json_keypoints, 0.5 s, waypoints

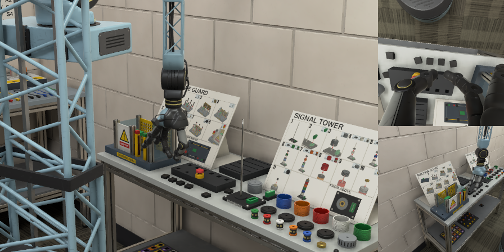R 613 7 106, -1 1 -100, 30 95 0, 12, tips 0 -19 176, 30 123 159, 0 16 178, -30 124 157. Camera -1179 -1018 802, 85 45 -28, 47 -88 0
{"arm": {"points": [614.5, 6.0, 226.1, 608.3, -8.5, 106.0, 617.8, 21.9, 106.1], "thumb": [0.0, -19.0, 175.9], "index": [30.3, 122.6, 159.0], "middle": [0.0, 16.3, 177.8], "ring": [-30.3, 124.2, 157.0]}}

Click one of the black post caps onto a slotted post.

{"arm": {"points": [611.8, 9.0, 152.7, 606.0, -5.7, 32.7, 615.7, 24.9, 32.8], "thumb": [0.0, -18.0, 176.0], "index": [30.3, 125.6, 155.9], "middle": [0.0, 16.7, 177.9], "ring": [-30.3, 124.6, 156.7]}}
